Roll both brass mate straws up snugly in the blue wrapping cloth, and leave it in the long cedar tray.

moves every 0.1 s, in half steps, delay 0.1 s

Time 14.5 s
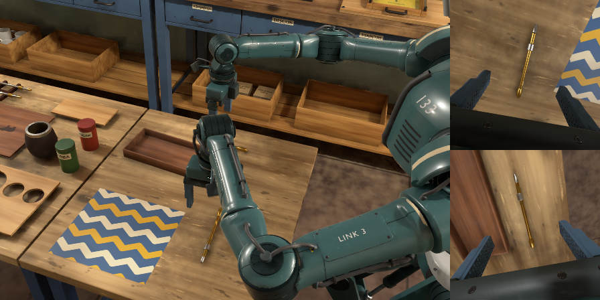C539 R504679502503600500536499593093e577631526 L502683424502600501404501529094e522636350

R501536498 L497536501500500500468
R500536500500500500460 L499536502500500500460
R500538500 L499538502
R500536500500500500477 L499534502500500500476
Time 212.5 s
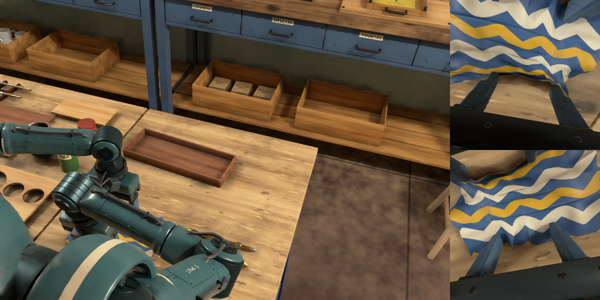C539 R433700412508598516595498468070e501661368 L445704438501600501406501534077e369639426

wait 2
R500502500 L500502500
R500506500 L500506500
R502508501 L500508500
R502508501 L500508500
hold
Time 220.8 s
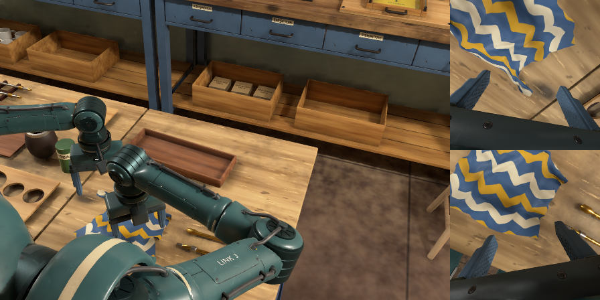C539 R457687408502599511591493541086e524643364 L436689444501600502401501483099e362634428

R519506507497464498496 L486508484500476500495
R519508507497464498500 L489508484500476500500
R518510509495466497500 L491510485499474502500
R514510509495466497500 L491512487499474502500
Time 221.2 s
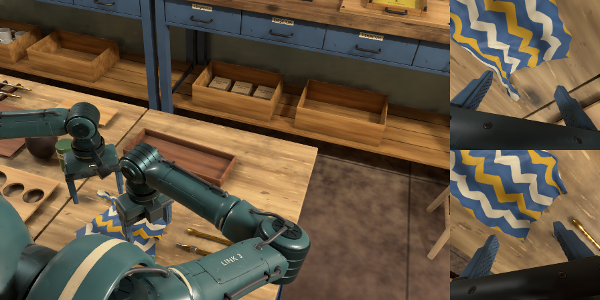C539 R462688409501600509577494564082e526641363 L432691441501600502406501466092e358636427

R512512507497466498495 L492512486500476500500
R512512507497466498500 L492510486500478500500
R512512507497468498500 L494512487500478500503
R509512508497468498500 L495514490500478500500
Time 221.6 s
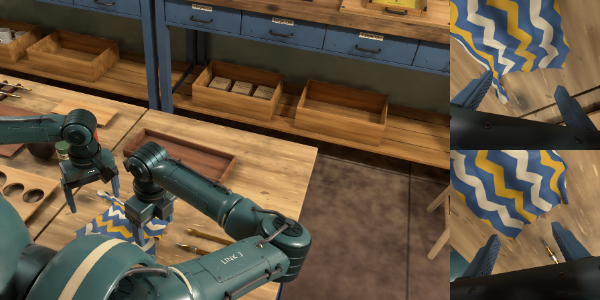C539 R466690410501600506559494581077e526640363 L430693438500600502414501450093e357638426

R507514507497470498497 L495514490500478500494
R507516504497472498507 L496514491500478500500
R505516503497472498500 L498516492500480500500
R505516503497474498500 L499514494500482500500
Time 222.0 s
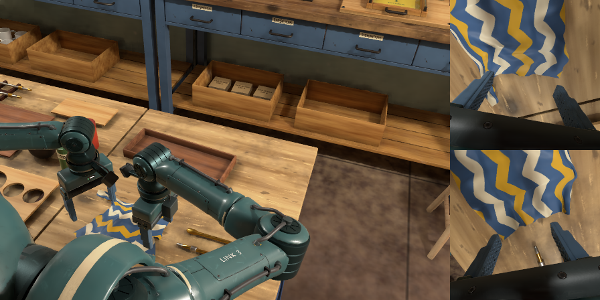C539 R469693411502600504540496592074e526639364 L429696436500600502423501437089e355640425

R505514503497474498497 L498514496500482500500
R503514502498476499500e498494506 L498512496500484500500
R502512501498480499500 L498512496500486500500
R500510500498482499500 L498510499500486500500
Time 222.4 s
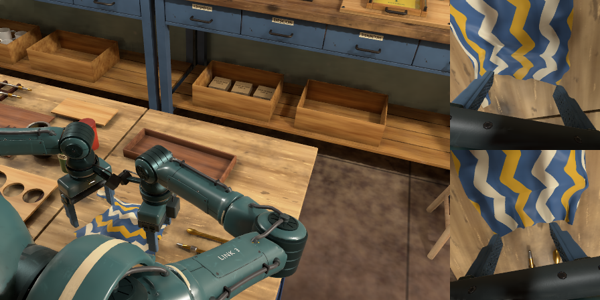C539 R471696412502600502523498597071e525639365 L429699435500600502431501428089e355643425

R501510498498484499500 L500510500500488500500
R501508498498490499500
R501504498498496499503 L500504500500498500500
R500500500
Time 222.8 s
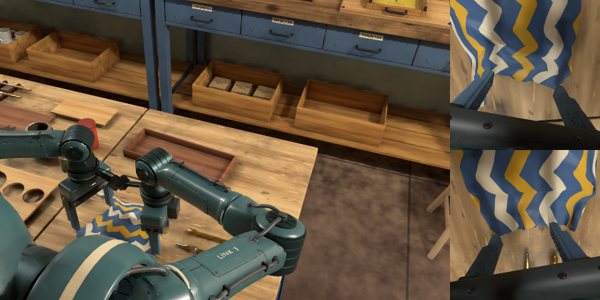C539 R471698411503600501513499599071e525639365 L428701435499600502436501423089e355644424

L500500500
R500500500502500501495
hold
R500500500
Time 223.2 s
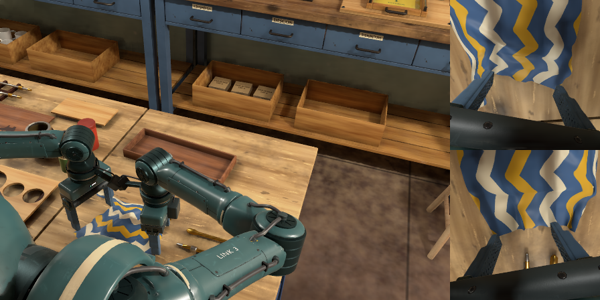C539 R471698411503600501513498599070e525639365 L428701435499600502436501423089e355644424

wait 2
L500504500
R499502502 L500506500
R499504502498500499500 L500508500
R499504502 L500506500
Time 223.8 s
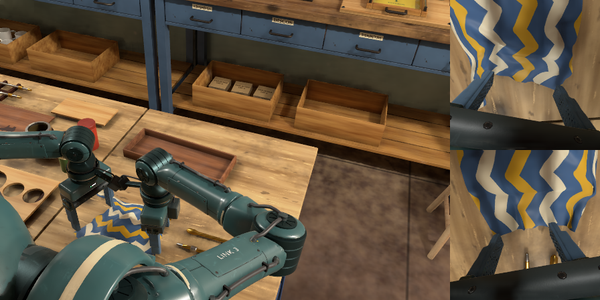C539 R471698412503600501513498599069e525639365 L428701435499600502436501423089e355644424

R499504502 L500508500
L500508500
hold
hold
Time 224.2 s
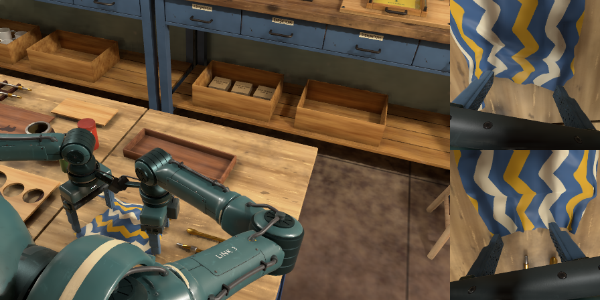C539 R471699412503600501513499599069e524639366 L428703435499600502436501423089e355645424

hold
R500502500 L500500500
R500504500 L500504500
R500506500 L500506500
R500508500 L500508500
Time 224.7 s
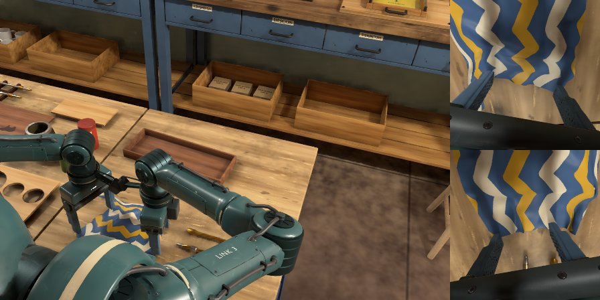C539 R471699412503600501513499599069e524639366 L428704435499600502436501423089e355645424

R500508500 L500508500
R500508500 L500508500
R499506502 L500508500500500500497
R500508500 L500508500500500500509
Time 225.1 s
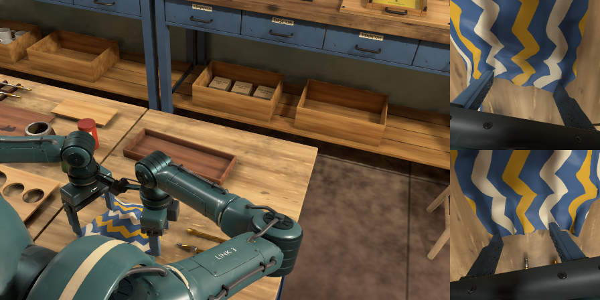C539 R471701412503600501513499599069e524640366 L428704435500600502436501423089e355645423

R500508500500502500505 L497508501
R501508498 L496508500500496500500
R502508497498504499500 L494506498500494500500
R500508496498504499497 L491506499500494500500
